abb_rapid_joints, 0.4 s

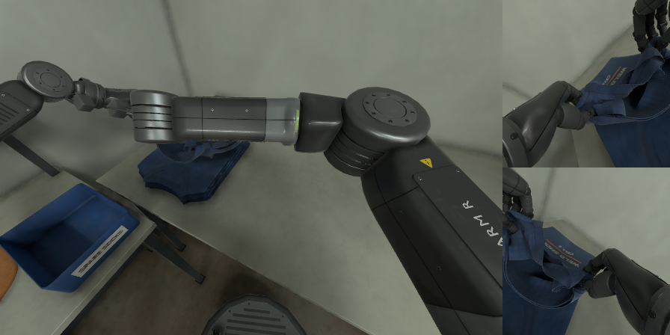R joints 111 -12 -88 80 49 -95 102, 529 182 172, 28 7 -96, 95 -17 27, 2, tips 14 42 123, 22 59 127, 3 59 127, -13 51 122, -28 50 109. L joints 105 69 -83 85 110 -54 -24, 598 364 171, 21 -15 -97, -79 56 -26, 0, tips 21 -46 122, 20 -63 127, 3 -57 125, -13 -52 122, -28 -54 110. Torso joints 183. Base. Head 5 38. Camera 161 11 464, 67 7 -74, 9 -100 -1
T_ROB_R: MoveAbsJ [111.4,-12.0,-88.5,80.4,49.0,-95.2,101.5], vmax, fine, tool0;
T_ROB_R: g_MoveTo 1.7;
T_ROB_R: Set_thumb [13.9,42.0,122.9];
T_ROB_R: Set_index [21.9,58.6,127.2];
T_ROB_R: Set_middle [3.5,58.9,126.8];
T_ROB_R: Set_ring [-12.7,51.0,122.5];
T_ROB_R: Set_little [-27.9,49.7,109.5];
T_ROB_L: MoveAbsJ [104.7,69.1,-82.6,84.8,109.6,-53.7,-23.8], vmax, fine, tool0;
T_ROB_L: g_MoveTo 0.0;
T_ROB_L: Set_thumb [20.7,-46.1,121.6];
T_ROB_L: Set_index [20.1,-62.6,126.7];
T_ROB_L: Set_middle [3.2,-56.7,124.8];
T_ROB_L: Set_ring [-12.6,-51.9,122.0];
T_ROB_L: Set_little [-27.7,-53.6,109.6];
Set_torso [183.2];
Set_base [0.0,0.0,0.0];
Set_head [5.1,38.0];

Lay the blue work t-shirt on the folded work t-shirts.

T_ROB_R: MoveAbsJ [108.9,-12.9,-88.7,81.8,49.3,-96.4,103.7], vmax, fine, tool0;
T_ROB_R: g_MoveTo 0.0;
T_ROB_R: Set_thumb [21.4,81.9,97.7];
T_ROB_R: Set_index [19.3,28.0,111.8];
T_ROB_R: Set_middle [5.0,42.5,118.3];
T_ROB_R: Set_ring [-12.7,49.2,121.6];
T_ROB_R: Set_little [-27.8,50.2,109.5];
T_ROB_L: MoveAbsJ [102.7,71.8,-83.2,88.3,108.4,-53.1,-23.4], vmax, fine, tool0;
T_ROB_L: Set_thumb [21.7,-81.1,98.3];
T_ROB_L: Set_index [19.3,-32.0,113.0];
T_ROB_L: Set_middle [4.5,-44.8,118.9];
T_ROB_L: Set_ring [-12.6,-52.3,122.0];
Set_base [0.0,0.1,0.0];
